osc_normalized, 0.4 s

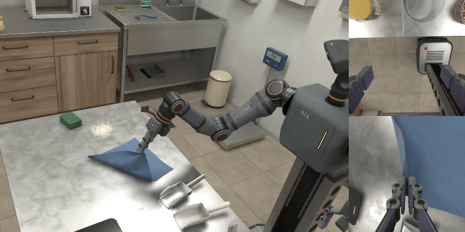R 635 -339 117, 46 -9 -88, -85 -32 -41, 2. L 402 337 238, 0 0 -100, 0 -100 0, 106. Camera 1118 483 900, -50 -67 -54, -84 52 14

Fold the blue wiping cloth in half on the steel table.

[-0.243, -0.023, -0.079, 0.215, -0.231, -0.118, 0.90, 0.002, -0.002, 0.000, 0.000, 0.000, 0.000, -1.00]
